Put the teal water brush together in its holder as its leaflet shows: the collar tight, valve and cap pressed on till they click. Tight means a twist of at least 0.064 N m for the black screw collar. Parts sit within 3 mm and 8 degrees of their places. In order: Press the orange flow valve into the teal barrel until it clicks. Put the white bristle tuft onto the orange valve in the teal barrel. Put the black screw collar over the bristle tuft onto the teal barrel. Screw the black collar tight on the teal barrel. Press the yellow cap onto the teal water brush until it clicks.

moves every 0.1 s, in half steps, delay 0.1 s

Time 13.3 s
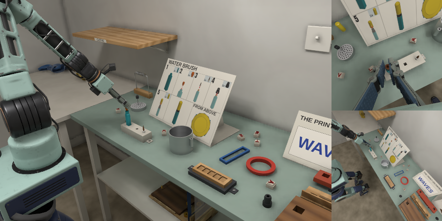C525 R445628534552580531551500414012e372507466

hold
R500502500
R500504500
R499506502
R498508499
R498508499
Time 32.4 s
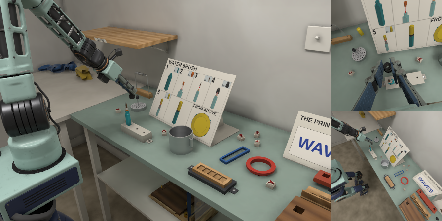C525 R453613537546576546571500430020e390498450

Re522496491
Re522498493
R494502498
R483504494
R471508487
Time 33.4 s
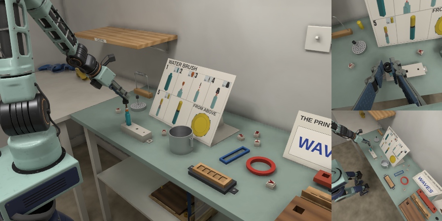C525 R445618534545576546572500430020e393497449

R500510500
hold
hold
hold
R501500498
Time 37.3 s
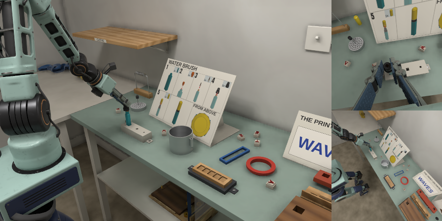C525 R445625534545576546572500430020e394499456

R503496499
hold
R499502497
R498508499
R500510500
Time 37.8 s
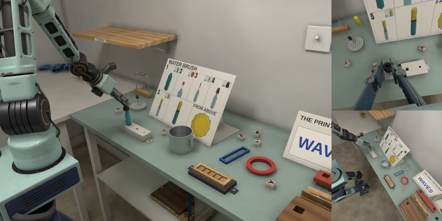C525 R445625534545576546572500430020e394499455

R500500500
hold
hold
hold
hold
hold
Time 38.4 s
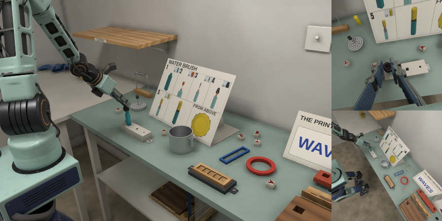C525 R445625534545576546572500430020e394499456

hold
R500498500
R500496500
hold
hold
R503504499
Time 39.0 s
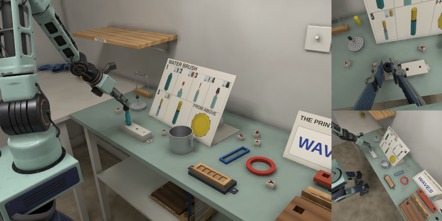C525 R445625534545576546572500430020e394499455

R503508499
R500510500
R498510499
R500510500
R500512500
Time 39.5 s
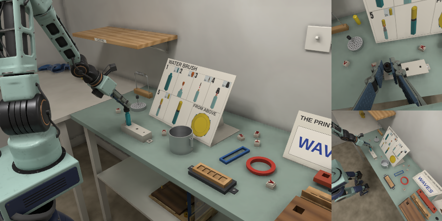C525 R445626534545576547572500430020e395500457

R498500499
hold
R500494500
hold
hold
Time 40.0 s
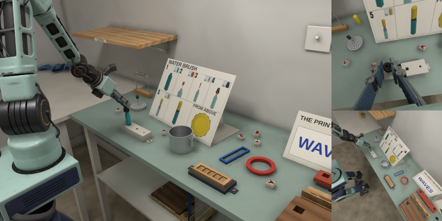C525 R445626533545576546572500430020e395500457

hold
hold
R501498498
R501496498
hold
R501502503
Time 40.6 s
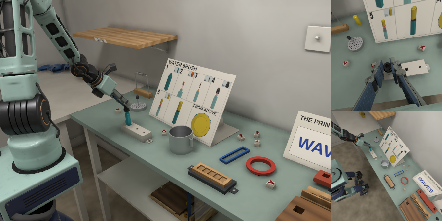C525 R445626533545576546572500430020e395500456

R501506503
R500510500
R498510499
R500510500
R500510500
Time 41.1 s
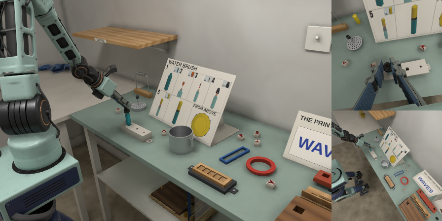C525 R445628534545576546572500430020e395500458

R500508500
R500500500
hold
R500500500
hold
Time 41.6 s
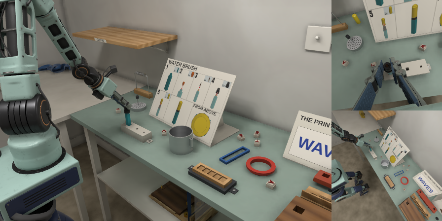C525 R445628534545576546572500430020e395500459

hold
hold
R500500500500500500528
hold
hold
hold
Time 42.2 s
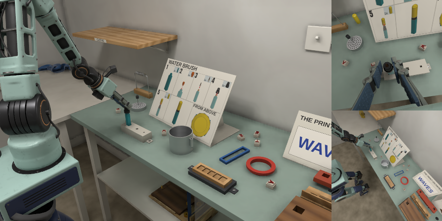C525 R445628534545576547572500430034e395500459

hold
hold
R502500501497502503500
R504502499488502509500
R503502503487500512500
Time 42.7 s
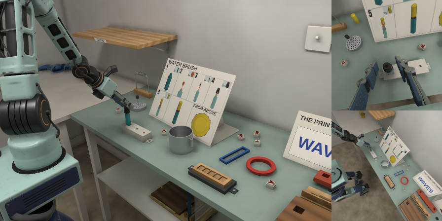C525 R445628534544578544571500430048e395501459

R502498507491498512500e511500498
R501500504492500510500
R504500499490500509500
R499500502490498509500
R500502500490500509500
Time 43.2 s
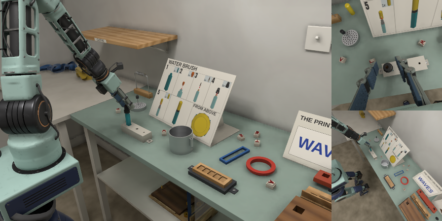C525 R446628534536586536571500430048e399500458

R500504500490500509500
R501504503486500514500e535506504
R504508501477500523500
R499512502469498531500
R497516501466498535500e595538526
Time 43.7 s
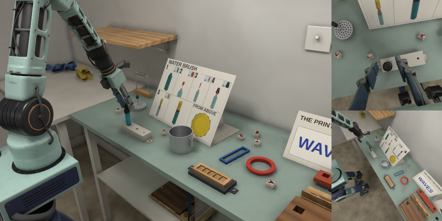C525 R447630535522595522571499430048e411502458

R497516501469496531500e597544527
R500512500477486523500e579542518
R498508499486470516500e566534507
R499504497494452506500e560528492
R503502499499434502500e565528479
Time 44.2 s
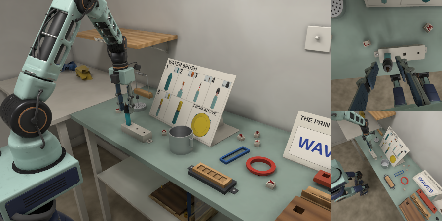C525 R446633535500600500582500443048e433512464

R500500500502418501500e569532474
R502500501502408501500
R500500500500404500500
R499500502500404500500
R499500502502404501500
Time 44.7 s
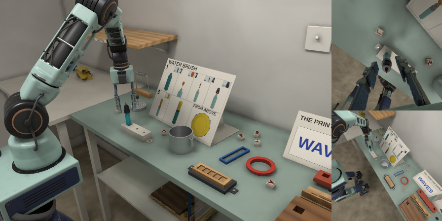C525 R446633535500600500598500522048e448519459

R500500500502404501500
R501500498500404500500
R500502500500404500500
R499502502500404500500
R500500500500406500500
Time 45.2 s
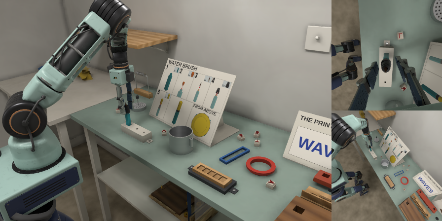C525 R446633535500600500542500591048e457526456

R500500500502406501500
R500500500502410501500e517518493
R500500500500420500500
R497500501500438500500
R500500500500460500500
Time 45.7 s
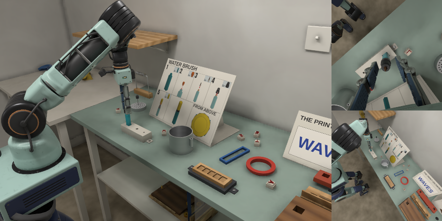C525 R446633535500600500462500592048e463532454

R500500500500476500500
hold
hold
R500500500500500500473
hold
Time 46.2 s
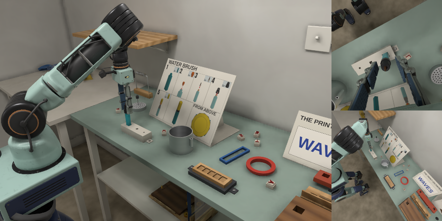C525 R446633535500600500448500585048e464534454

hold
hold
hold
hold
R500500500500502500494
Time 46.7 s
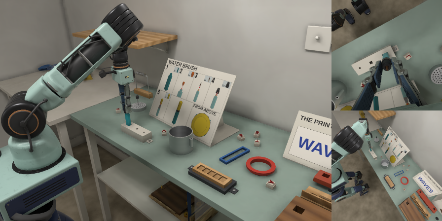C525 R446633535500600500448500585026e464534454

R501500498500526500500
R502500494498556499500
R502502494498582499500
R501502496498600499500
R501500498498608499500
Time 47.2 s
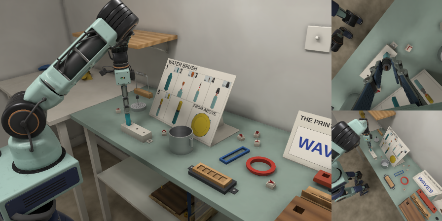C525 R446633534500600500494500600025e462530454

R499502497498608499500
R499502497498608499500
R499502496498608499500
R499502497500608500500
R496502499500610500500
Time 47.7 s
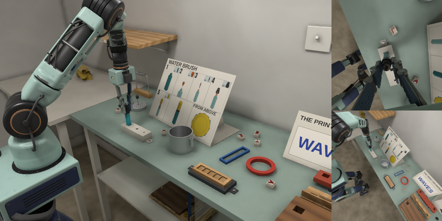C525 R446633534500600500582500557025e452522456

R496502499497610501500
R498502499497608501500
R498502499498610499500
R497502501498610499500e478490509
R497500501500608500500e495498502
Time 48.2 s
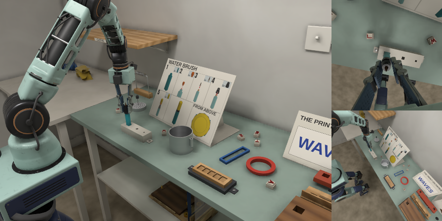C525 R446633533500600500590500457025e443516460

R499500502500608500500e503502499
R499502502498608499500e501502503
R499502502498608499500e498500506
R500502500498610499500e499500504
R500502500498608499500e501502503
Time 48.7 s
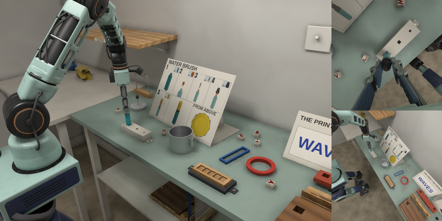C525 R445633534500600501510501400024e442516460

R500502500497610501500e501502503
R500502500497608501500e498502506
R500502500497596501500
R500500500497580501500
R501500498497550501500
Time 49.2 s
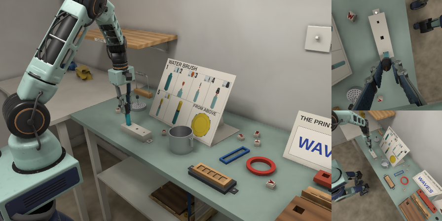C525 R446633535500600501423501436024e441515461

hold
hold
R498500499498500499515
R498500499498500499511
hold
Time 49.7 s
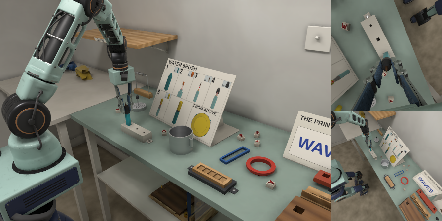C525 R446633535500600501414501448024e438514462

hold
hold
hold
hold
hold
R499500502499498502500
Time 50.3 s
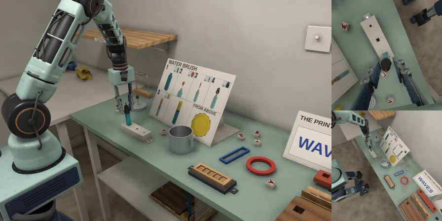C525 R446633534500600500415500448036e438514462

R500500500500474500500
R502500501500442500500
R501500498500414500500
R501500498502398501500
R500500500502390501500
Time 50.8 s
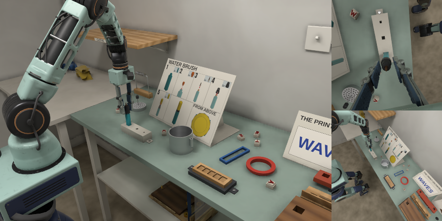C525 R446633534500600500442500419036e442516461

R502500501500386500500e543526486
R502500501500388500500
R500500500500388500500
R498500499502386501500
R500502500502386501500
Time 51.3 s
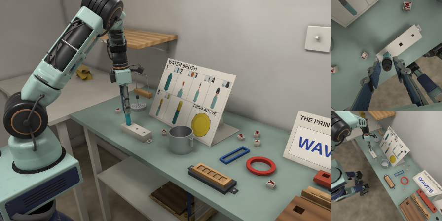C525 R446633534500600500543500410036e452522457

R501500498500388500500
R500500500500388500500
R500500500500388500500
R500500500500388500500e535540491
R500500500502388501500
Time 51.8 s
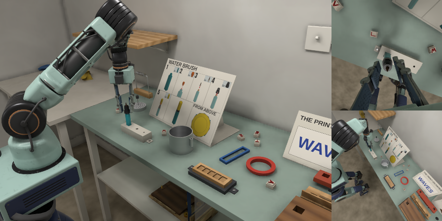C525 R446633534500600500600500495036e461530454

R502502501501388503500
R501500498500388500500
R500500500500386500500
R500500500500386500500
R500502500500388500500
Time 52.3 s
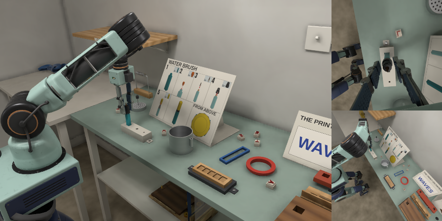C525 R446633534500600500551500586036e469541453

R500500500500388500500e520538497
R500500500502388501500
R500500500502388501500
R500500500500388500500
R500500500500388500500e511532504
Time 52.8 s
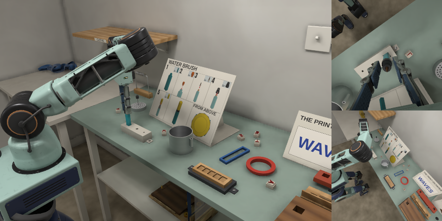C525 R446633534500600500449499586036e474550452

R499502502501388498500
R500502500501400498500
R500500500500416500500e508524503
R500500500500448500500
hold
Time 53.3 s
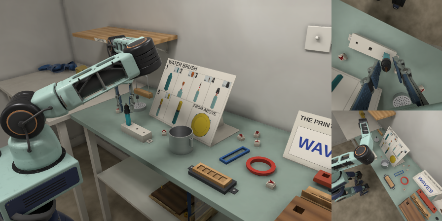C525 R446633534500600500400500506036e477558452

hold
R500500500500500500500
hold
R500500500500500500485
hold
hold
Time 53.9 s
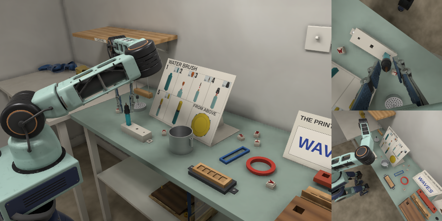C525 R446633534500600500400500497035e477558452

hold
R500500500500504500500
R500500500500526500493
R500500500500556500504
R500500500500584500500
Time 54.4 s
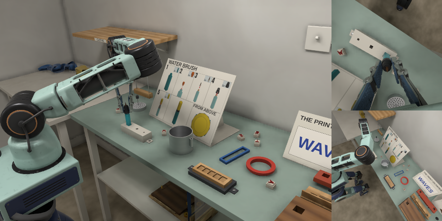C525 R446633534500600500400500506026e477557452

R500500500500604500500e492478499
R500500500499612502500
R500500500497614501500
R500500500497612501500
R500500500500612500500e487472500
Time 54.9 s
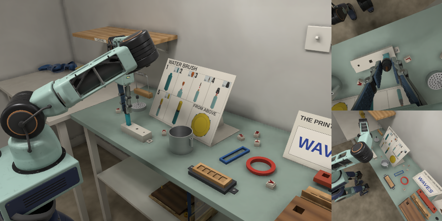C525 R446633534500600500447500585026e474550452

R499500497500612500500
R499500497498612499500
R501500498498612499500
R500500500498612499500e481468506
R500500500497614501500
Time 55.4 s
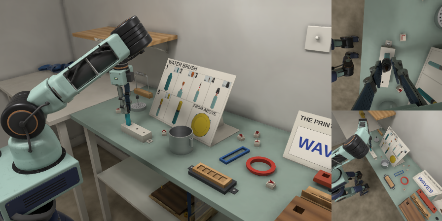C525 R446633534500600500549500587026e469541452

R501500498497614501500
R499500497498614499500
R498500499500610500500
R498500499500612500500
R498500499499612502500e471472509
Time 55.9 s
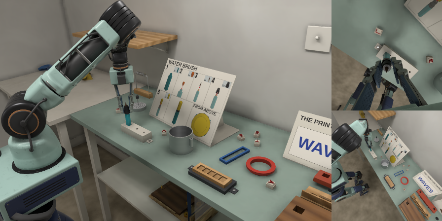C525 R446633534500600500600500498026e462531454

R498500499499612502500
R498500499498612499500
R500502500498614499500
R500502500498612499500
R500502500498612499500e471478511
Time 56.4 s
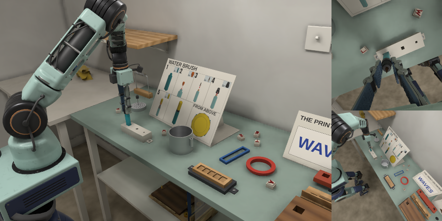C525 R446633534500600500545500411026e453522457

R501502498498612499500
R501502498498614499500
R501502498498612499500
R500502500498600499500
R500502500497582501500
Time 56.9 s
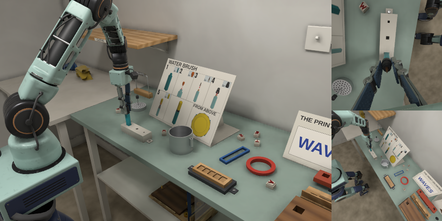C525 R446633534500600501443501418026e443516460

R498502499497552501500
R499502497
hold
hold
R498502499497500501515
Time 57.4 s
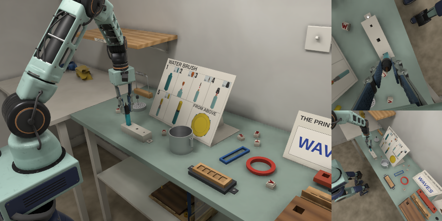C525 R446633534500600501415500447026e439514461

R498502499498500499510
R502500501500498500500
hold
R500500500500488500500
R499500502500458500500
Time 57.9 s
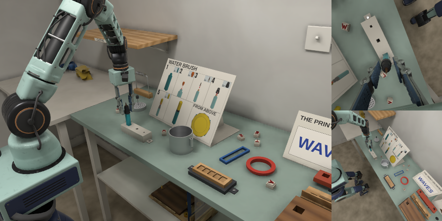C525 R446633534500600500415500447036e439515462

R499500502500428500500
R502500501500404500500
R500500500502392501500
R500500500501386503500
R500500500500386500500e542528485
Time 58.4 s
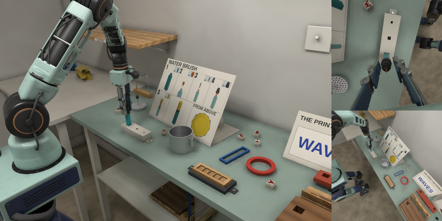C525 R446633534500600500470500405036e446518459

R500500500500388500500
R498500499502388501500
R499500502502388501500
R500500500500386500500
R500500500500386500500
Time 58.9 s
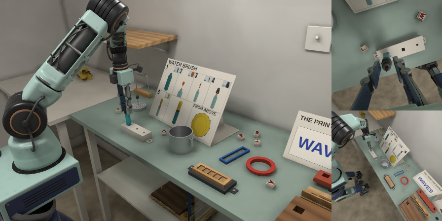C525 R446633534500600500570500429036e456525456

R500500500502388501500
R500500500502388501500e535540491
R500500500500388500500
R500502500500388500500
R500502500500388500500
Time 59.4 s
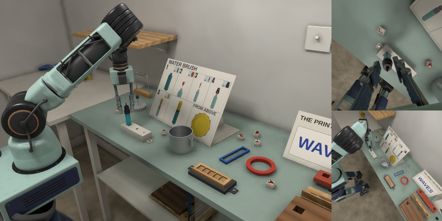C525 R446633534500600500596500529036e465535453

R500500500500386500500
R501500503500388500500
R500500500500388500500e524542498
R500500500500388500500
R500500500500388500500
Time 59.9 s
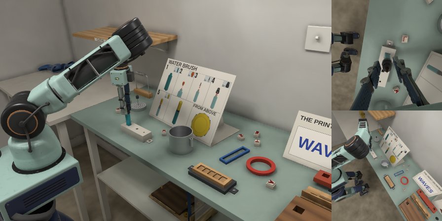C525 R446633534500600500520500598036e471545453

R500500500500388500500
R500502500500388500500
R500500500500388500500e513532498
R500500500500388500500
R500500500500392500500
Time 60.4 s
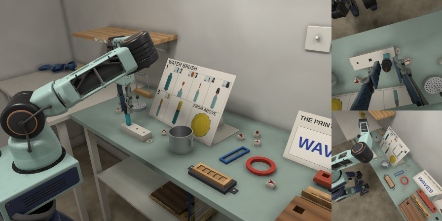C525 R446633534500600500424500565036e475553452

R500500500500406500500e508526501
R500500500500432500500
R500502500500466500500
hold
hold
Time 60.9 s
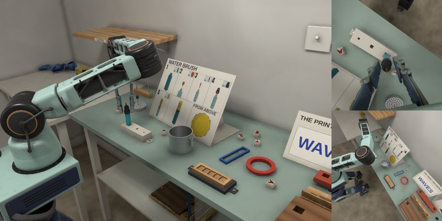C525 R446633534500600500400500497036e477559452

R500500500500500500500
hold
hold
R500500500500500500485
hold
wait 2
